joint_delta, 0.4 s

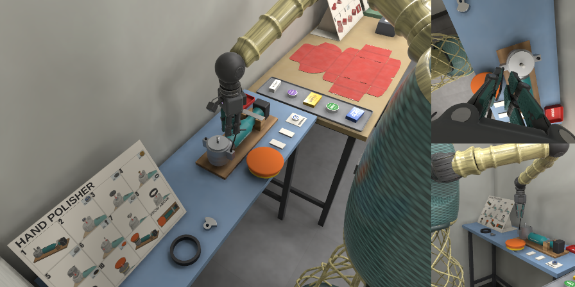R joints 107 41 57 120 92 65 18, 616 -124 208, 0 0 -100, 84 -55 -1, 16. Torso joints 806. Base. Camera 162 527 929, 44 -55 -71, -80 -59 -4

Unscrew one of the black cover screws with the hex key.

R494498495497492494499500
